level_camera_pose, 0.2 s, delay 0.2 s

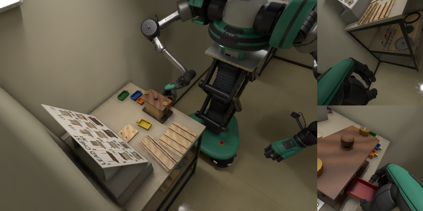R -13 829 708, -13 96 -26, -83 4 56, 24, tips 16 20 124, 15 73 126, 7 45 63, -10 43 56, -22 42 51. L 457 827 336, 0 100 0, 98 0 18, 13, tips 15 -33 124, 24 -61 125, 7 -61 125, -10 -40 66, -21 -39 60. Base. Camera 1672, -7 78 63, 100 9 0
R497707427487596474417504556024t500500500i500500500m500500500r500500500l500500500 L614707334500600500598500518013t500500500i500500500m500500500r500500500l500500500 B500500500

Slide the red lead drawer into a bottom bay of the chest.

R496707426487596475417504556009t502521495i502479495l501499501 Li501499500
